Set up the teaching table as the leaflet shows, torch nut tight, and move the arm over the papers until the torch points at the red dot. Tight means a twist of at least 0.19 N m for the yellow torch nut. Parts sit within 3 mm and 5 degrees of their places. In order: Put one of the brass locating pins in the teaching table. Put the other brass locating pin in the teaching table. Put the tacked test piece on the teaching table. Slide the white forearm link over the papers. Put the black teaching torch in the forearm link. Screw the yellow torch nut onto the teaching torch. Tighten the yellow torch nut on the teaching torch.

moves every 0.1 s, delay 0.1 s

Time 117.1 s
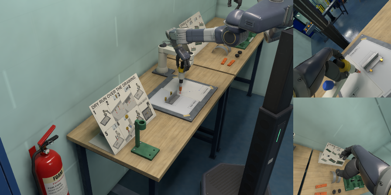C535 R651675774480594527444466576041t515519624i523574625m506575625r490540566l478539559e705701712 L557749687501600499433501575040t516481624i524425625m507425625r490457556l478458551e551673640

hold
hold
hold
L500499499500499501500t500485497
L500499499500496501500t500493499i500503499m500503499
L500500499501487500500t500501500i500499500m500499500
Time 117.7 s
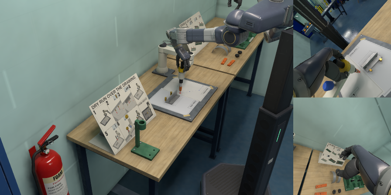C535 R651675774480594528444466576041t515519624i523574625m506575625r490540566l478539559e705701712 L557749687500600499433501575040t515481624i524425625m507425625r490457556l478458551e552672640

L500500499501478500500t500502500i500498500m500499500
L500499498500467500500t500503500i499497500m500498500e485503478
L499499498500459500500t500504500i499497500m500497500
L499499498500454500500t500507500i500494500m500494500r500502502l500501501
L500499498501452500500i500496500r500501504l501502505e481508451
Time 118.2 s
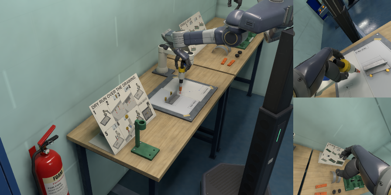C535 R651675774480594527444466576041t515519624i523574625m506575625r490540566l478539559e705701712 L557749687500600499406500535047t515484624i523421625m507422625r490457556l478458551e545674630

L500499497501451500500m500497500r501503505l500502503
L500499497500451500500r500501506l501502506e489507449
L501500498500451500500
L501500499501452500500r500499503e495499456
L501499499501456500500r500500502l500500502
